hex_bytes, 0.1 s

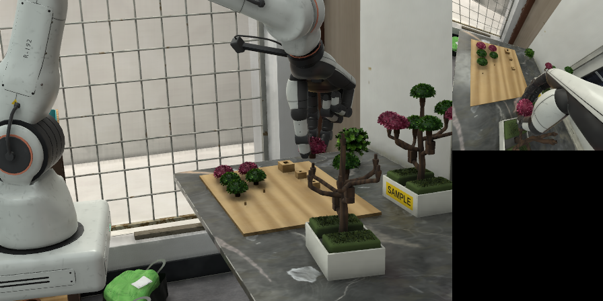R 149 334 1208, 0 100 -2, 46 2 89, 45, tips 21 30 176, 34 96 178, 9 97 178, -15 61 80, -32 59 72. Base. Camera 544, -1 27 96, 100 6 0

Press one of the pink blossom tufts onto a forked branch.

7FD803808800800800C5A800800800800800800800800800800800800800800800800800800
